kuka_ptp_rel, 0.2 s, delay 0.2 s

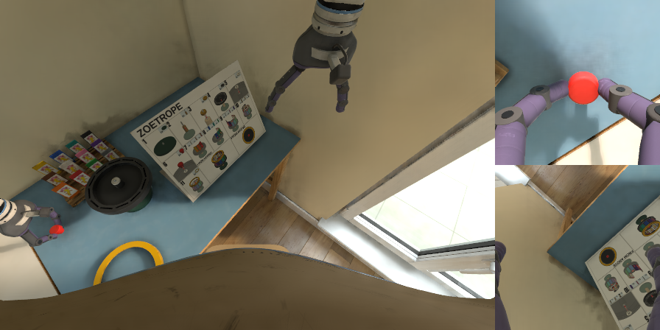R joints 123 8 -103 87 -84 33 77, 392 -118 1103, 0 0 -100, 0 100 0, 126, tips 0 -74 146, 0 74 147. L joints 73 82 -117 84 -45 2 103, 223 597 770, 0 0 -100, -99 -17 0, 22, tips 0 25 146, 0 -14 146. Torso joints 536. Base. Camera 86 3 1389, 50 0 -86, 0 -100 0

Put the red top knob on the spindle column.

R: PTP_REL {A1 -0.02, A2 -0.09, A3 -0.09, A4 -0.21, A5 0.01, A6 0.04, A7 -0.14}
L: PTP_REL {A1 4.77, A2 -0.43, A3 5.65, A4 7.92, A5 -10.54, A6 -2.56, A7 9.56}
L: GRIP(6.2)
L: SET_thumb({thumb_x 0.0, thumb_y -1.6, thumb_z -0.8})
